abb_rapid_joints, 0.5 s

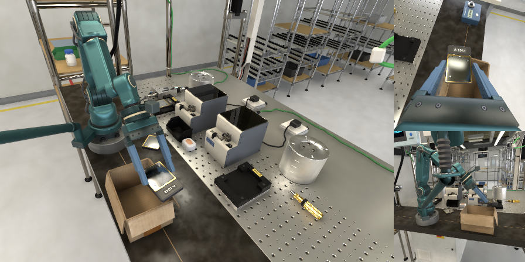R joints 47 5 130 -139 -5 -50, 282 -240 154, 49 -44 -75, -62 -78 6, 66. Camera 418 -604 578, -11 80 -60, 98 19 8
MoveAbsJ [47.4,4.9,129.8,-139.1,-5.5,-49.7], vmax, fine, tool0;
g_MoveTo 65.6;

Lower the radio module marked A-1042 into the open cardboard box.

MoveAbsJ [54.2,0.8,134.4,-153.7,-4.1,-31.1], vmax, fine, tool0;
g_MoveTo 55.7;
